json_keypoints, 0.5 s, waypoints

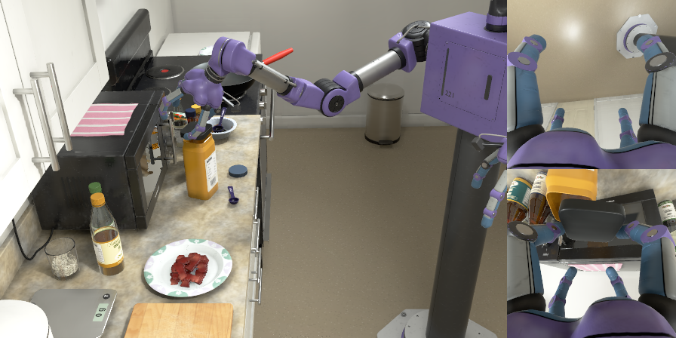R 827 -468 292, 37 -50 -79, 91 2 42, 115, tips 0 -74 179, 68 3 179, 0 60 178, -60 0 178. L 444 406 289, 0 0 -100, 0 -100 0, 195, tips 0 110 179, 110 0 179, 0 -110 179, -110 0 179. Camera 1510 968 1036, -47 -72 -51, -82 56 -4
{"right": {"points": [782.6, -409.0, 385.8, 765.9, -469.7, 263.5, 888.2, -467.1, 319.5], "thumb": [0.0, -74.5, 178.7], "index": [68.4, 2.8, 179.1], "middle": [0.0, 59.7, 177.8], "ring": [-59.8, -0.1, 177.8]}, "left": {"points": [443.8, 405.9, 409.2, 443.9, 298.0, 289.4, 443.8, 513.4, 289.0], "thumb": [0.0, 109.8, 178.8], "index": [109.9, 0.0, 178.8], "middle": [0.0, -109.9, 178.8], "ring": [-109.9, 0.0, 178.8]}}

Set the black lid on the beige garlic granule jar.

{"right": {"points": [765.6, -445.6, 377.2, 751.9, -505.9, 258.4, 860.8, -508.2, 306.8], "thumb": [0.0, -68.9, 178.6], "index": [60.2, -2.6, 178.2], "middle": [0.0, 59.7, 177.7], "ring": [-59.7, -0.1, 177.7]}, "left": {"points": [443.9, 405.8, 409.3, 443.9, 298.2, 289.2, 443.9, 513.6, 289.3]}}
